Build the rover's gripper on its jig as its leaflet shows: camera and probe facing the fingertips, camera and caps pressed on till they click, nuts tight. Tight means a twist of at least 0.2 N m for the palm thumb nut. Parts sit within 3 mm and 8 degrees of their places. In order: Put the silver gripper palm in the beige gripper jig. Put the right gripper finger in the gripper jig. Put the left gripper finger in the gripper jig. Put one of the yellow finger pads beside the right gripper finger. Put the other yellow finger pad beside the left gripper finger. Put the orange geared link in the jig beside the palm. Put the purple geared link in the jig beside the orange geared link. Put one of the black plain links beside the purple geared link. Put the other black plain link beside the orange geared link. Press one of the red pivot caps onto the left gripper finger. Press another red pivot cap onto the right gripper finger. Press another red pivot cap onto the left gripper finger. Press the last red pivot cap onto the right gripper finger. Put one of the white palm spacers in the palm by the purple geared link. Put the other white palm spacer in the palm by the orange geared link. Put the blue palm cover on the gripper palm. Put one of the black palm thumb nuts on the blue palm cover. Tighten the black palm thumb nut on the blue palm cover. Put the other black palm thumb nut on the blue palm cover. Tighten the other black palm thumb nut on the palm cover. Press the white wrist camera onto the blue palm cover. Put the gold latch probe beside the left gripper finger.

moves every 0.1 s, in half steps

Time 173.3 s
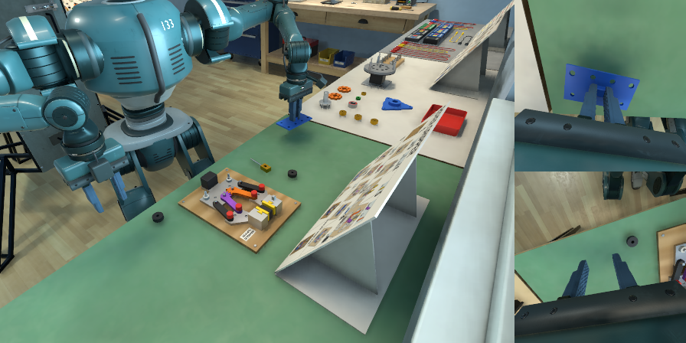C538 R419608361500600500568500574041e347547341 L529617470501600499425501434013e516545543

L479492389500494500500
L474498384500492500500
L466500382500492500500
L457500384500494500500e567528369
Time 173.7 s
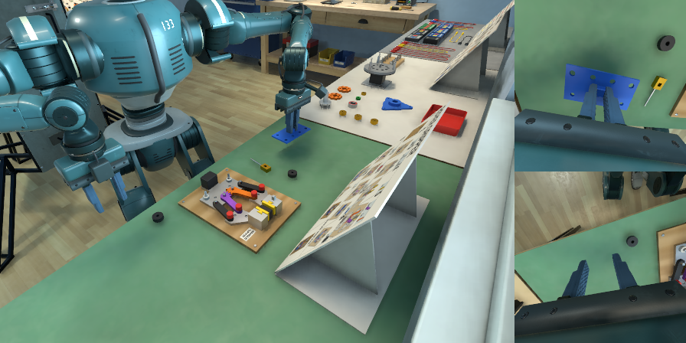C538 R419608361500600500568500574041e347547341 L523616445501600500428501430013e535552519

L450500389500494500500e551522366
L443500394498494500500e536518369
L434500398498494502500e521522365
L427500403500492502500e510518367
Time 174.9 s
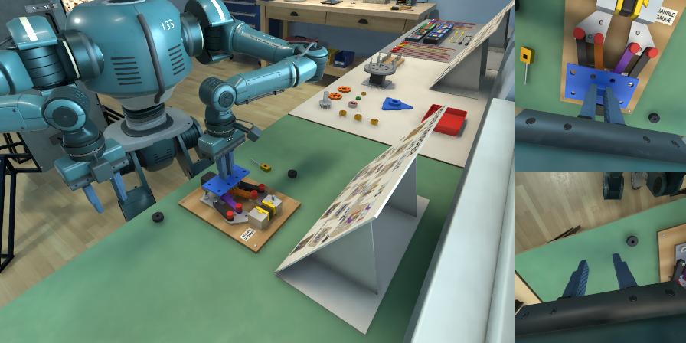C538 R419608361500600500568500574041e347547341 L475617393500600499439500421013e532563444

L487516495
L496510499
hold
hold
hold
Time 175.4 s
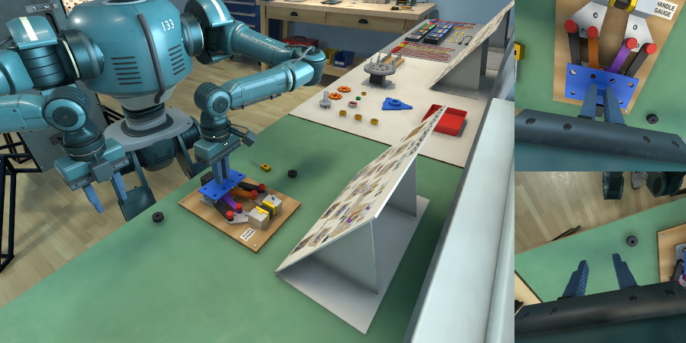C538 R419608361500600500568500574041e347548341 L474619393500600499439499421013e531564443

hold
L500500500
L500500500502500502500
L500504500503502505500
L500506500
L500510502
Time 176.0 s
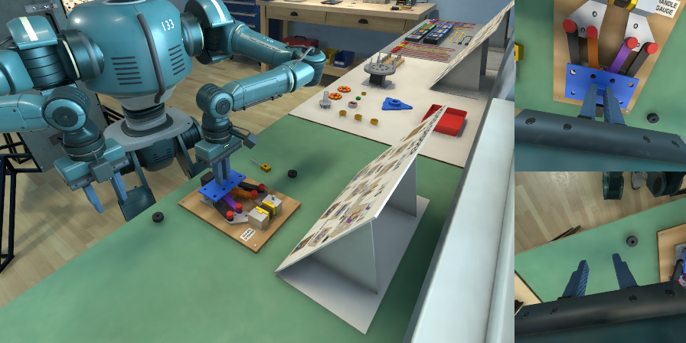C538 R419608361500600500568500574041e347548341 L474620393498600500438499421013e531565443

L500510502
L500510500
L500510498
L500510500
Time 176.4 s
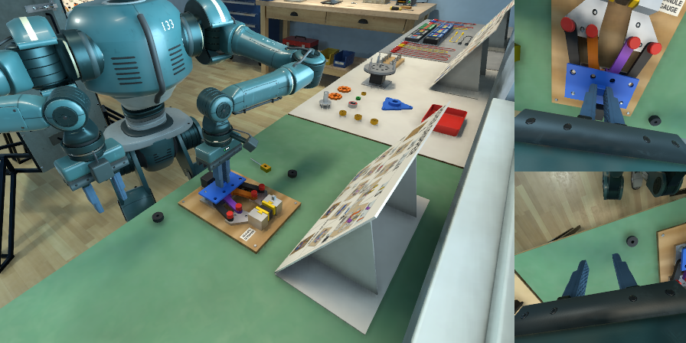C538 R419608361500600500568500574041e347548341 L474622393498600500438499421013e531566443

L500510500
L500510500
L500510500
L500508500
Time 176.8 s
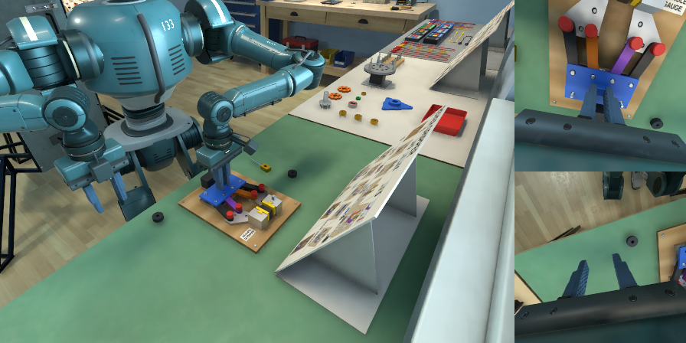C538 R419608361500600500568500574041e347548341 L474624393498600500438499421013e531567443

hold
hold
L500500500
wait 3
L500502500500500500514
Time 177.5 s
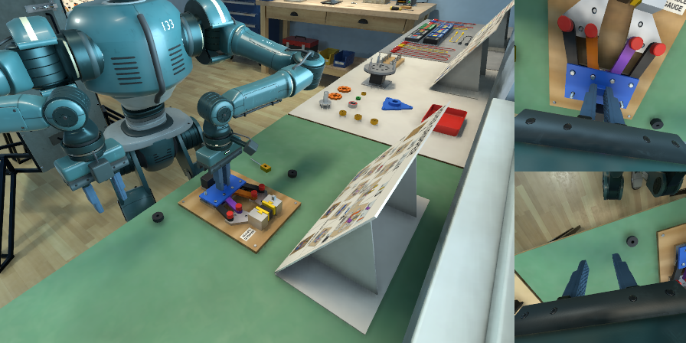C538 R419608361500600500568500574041e347548341 L474624393498600500438499421013e531567443

L500502500500500500507
L500502500
L500498500
L502488500
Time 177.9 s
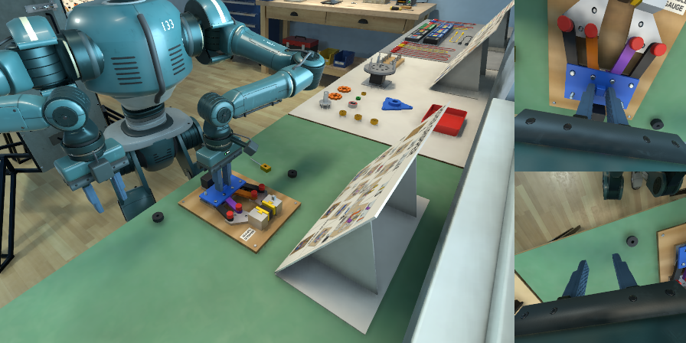C538 R419608361500600500568500574041e347548341 L474624393498600500438499421020e531567443

L506478501500498500521
L521476509500490500500
L541480519500482498500
L571488532500470498500
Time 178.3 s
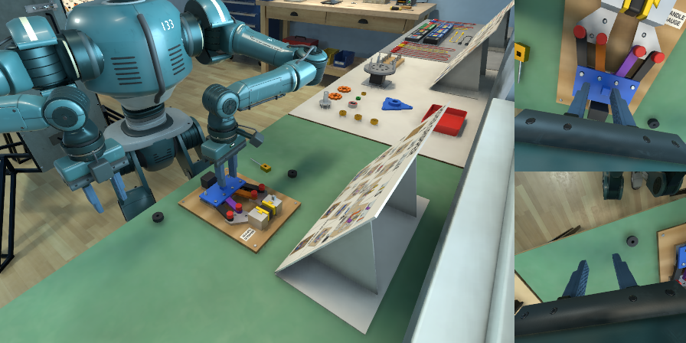C538 R419608361500600500568500574041e347548341 L478620395499600500444499417040e533565447

L594496541500460500500
L608502548500454500500
L614502551500452498500
L614500551500452498500
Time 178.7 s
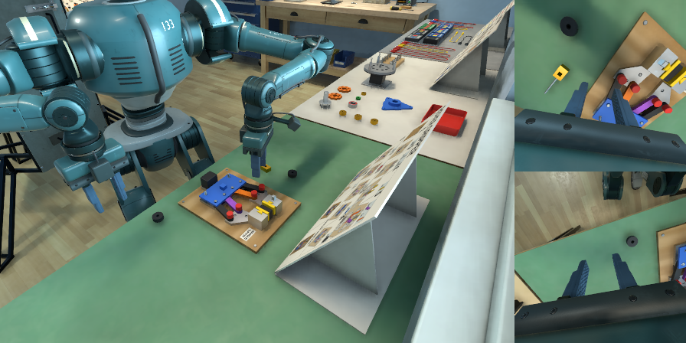C538 R419608361500600500568500574041e347548341 L501619404499600499473499404041e541563468

L606502547500454498500
L586508539500464498500
L564516528500474498500
L535522516500484498500
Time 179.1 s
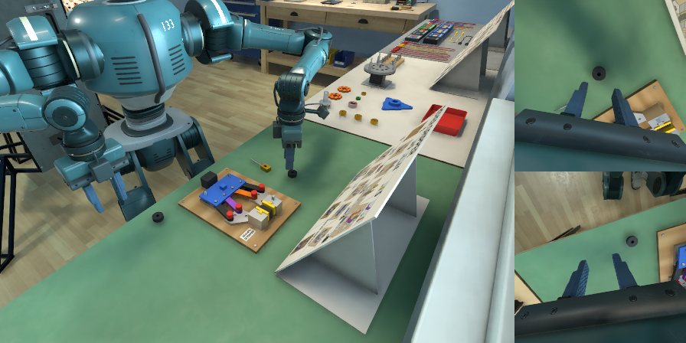C538 R419608361500600500568500574041e347548341 L520621412500600499501499400041e543562485

L515522507
Le500498500
L502504498
L500500498
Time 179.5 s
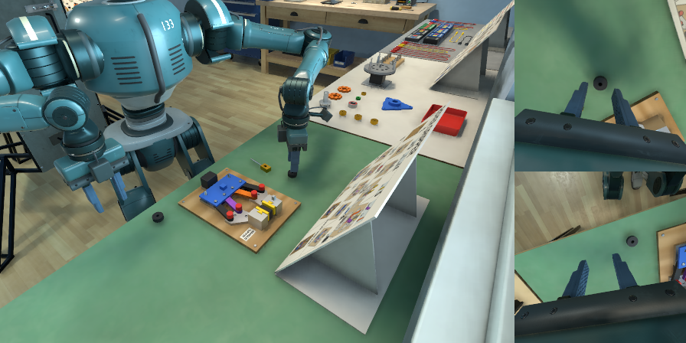C538 R419608361500600500568500574041e347547341 L522624413501600499503499400041e543562486

hold
hold
hold
L500506500
L500514502
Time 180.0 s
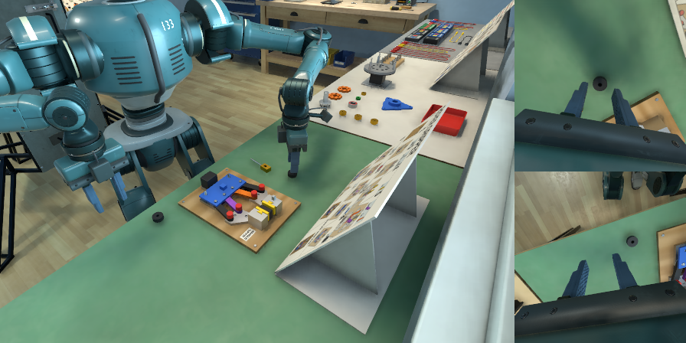C538 R419608361500600500568500574041e347547341 L522625413501600499503499400041e543562486

L500528502
L500538500
L500532498
L500518500
